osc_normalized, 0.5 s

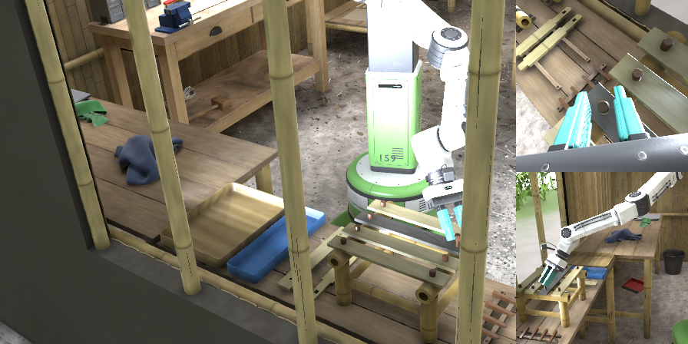R 995 344 217, 57 37 -74, 55 -84 0, 30. Camera 2348 442 1190, -79 -35 -50, -34 93 -11

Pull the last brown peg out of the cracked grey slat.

[-0.024, -0.078, 0.102, -0.002, 0.007, 0.038, 0.36]
